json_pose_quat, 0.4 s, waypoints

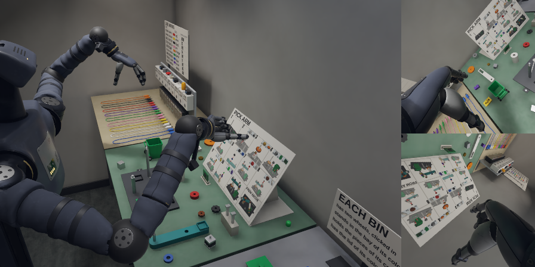R 699 -49 332, 97 12 -21, -19 92 -36, 72, tips 15 -12 123, 15 105 124, 6 44 74, -10 40 67, -21 39 59. L 361 438 362, 0 0 -100, -100 10 0, 96, tips 15 12 123, 21 -106 124, 4 -106 125, -13 -107 122, -28 -104 102. Base. Camera 426 -872 788, 17 87 -47, 98 -18 1
{"right": {"position": [0.699, -0.049, 0.332], "rotation": [0.624, -0.190, 0.754, -0.081], "gripper": 0.072, "thumb": [0.015, -0.012, 0.123], "index": [0.015, 0.105, 0.124], "middle": [0.006, 0.044, 0.074], "ring": [-0.010, 0.040, 0.067], "little": [-0.021, 0.039, 0.059]}, "left": {"position": [0.361, 0.438, 0.362], "rotation": [0.001, -0.671, 0.741, 0.001], "gripper": 0.096, "thumb": [0.015, 0.012, 0.123], "index": [0.021, -0.106, 0.124], "middle": [0.004, -0.106, 0.125], "ring": [-0.013, -0.107, 0.122], "little": [-0.028, -0.104, 0.102]}, "base": [0.000, 0.000, 0.000]}

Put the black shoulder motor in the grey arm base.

{"right": {"position": [0.658, -0.100, 0.248], "rotation": [0.419, -0.225, 0.879, -0.037], "index": [0.015, 0.106, 0.124], "middle": [0.006, 0.044, 0.075], "ring": [-0.010, 0.040, 0.066], "little": [-0.021, 0.039, 0.060]}, "left": {"position": [0.361, 0.437, 0.363]}}
